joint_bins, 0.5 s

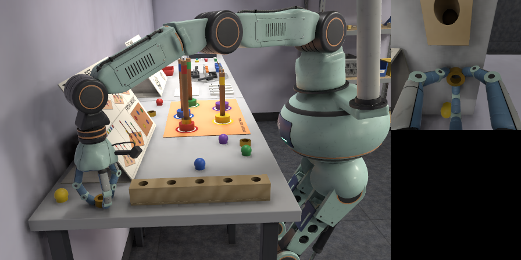R joints -32 74 32 -4 68 -27, 577 378 11, 0 0 -100, 49 87 0, 29, tips 0 -22 145, 19 11 145, -20 11 145. Torso joints 285. Base. Camera 347 1066 433, 1 -94 -35, -100 0 -4

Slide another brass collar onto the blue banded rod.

132 63 211 128 110 125 25 128 128 128 128 128 128 128 128 128 128 128 128 128
